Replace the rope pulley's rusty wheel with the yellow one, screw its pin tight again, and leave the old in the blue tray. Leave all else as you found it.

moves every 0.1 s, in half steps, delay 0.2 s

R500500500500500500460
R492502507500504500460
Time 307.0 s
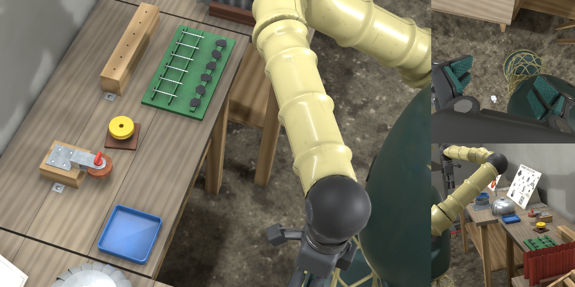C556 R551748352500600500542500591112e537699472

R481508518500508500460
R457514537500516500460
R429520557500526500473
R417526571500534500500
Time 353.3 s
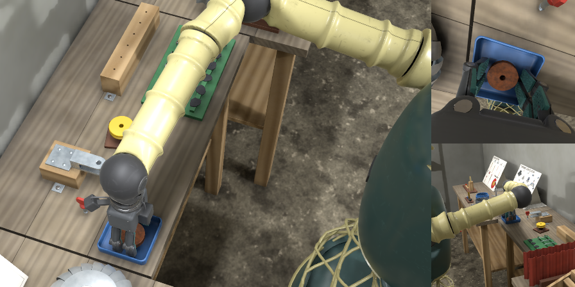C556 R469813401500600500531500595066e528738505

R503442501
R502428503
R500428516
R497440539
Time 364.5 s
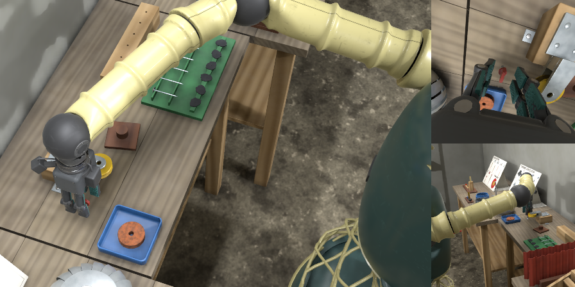C556 R443804416500600500532500595043e527738502

R500498500500500500460
R500498500500500500460
R500500500500500500460
hold
hold
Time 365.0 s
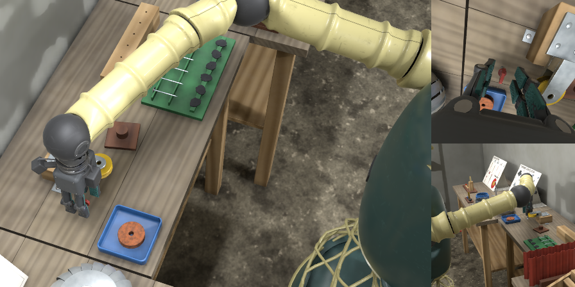C556 R443804416500600500532500595043e527738503

R502500499500500500460
hold
hold
hold
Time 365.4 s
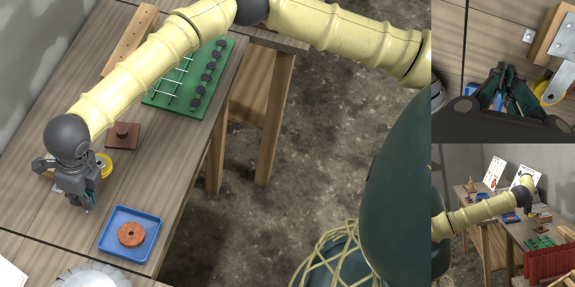C556 R443804416500600500532500595005e527738503

hold
R498482501
R499464503
R503442505
R506428510
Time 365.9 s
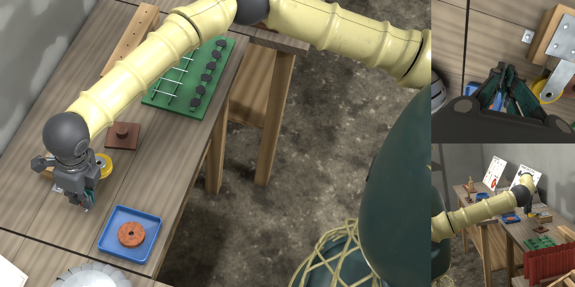C556 R443800417500600500532500595005e527736503

R512424528
R520434546
R525458567
R529482573
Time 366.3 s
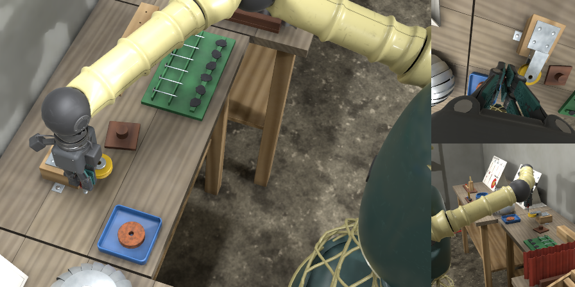C556 R446784425499600500532501595005e531728508

R521500560
R511506540
R506506518
hold
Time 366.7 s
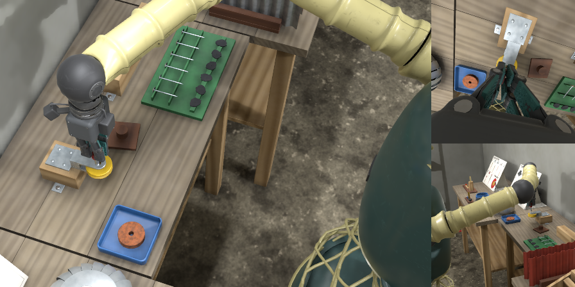C556 R450783436499600500532501595005e536726520

R500500500
hold
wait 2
R500502500
R500506500
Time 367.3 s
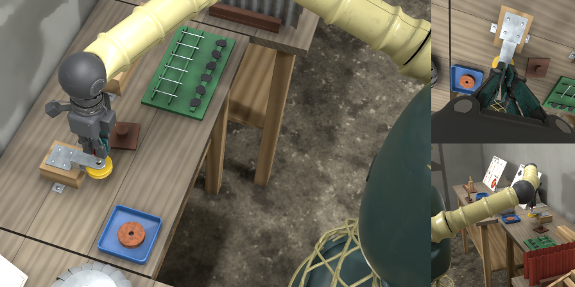C556 R450784436500600500532500595005e536726521

R500508500
R500510500
R500514500
R500516500
